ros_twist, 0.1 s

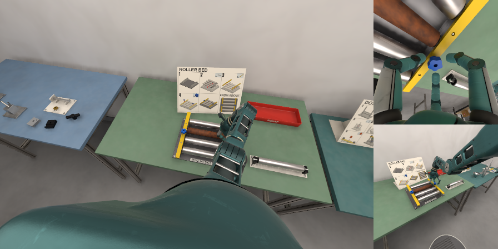R 581 -40 90, 6 -21 -98, 28 -93 22, 48, tips 0 -32 153, 28 16 153, -27 16 152. Base. Camera 96 26 861, 52 21 -83, 37 -93 0

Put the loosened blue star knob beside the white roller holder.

twist: {linear: {x: 0.003, y: 0.001, z: -0.003}, angular: {x: -0.02, y: 0.02, z: -2.24}}
gripper: {position: 0.048}
thumb: {thumb_x: 0.000, thumb_y: 0.000, thumb_z: 0.000}
index: {index_x: 0.000, index_y: 0.000, index_z: 0.000}
middle: {middle_x: 0.000, middle_y: 0.000, middle_z: 0.000}
cmd_vel: {linear: {x: 0.000, y: 0.000}, angular: {z: 0.00}}
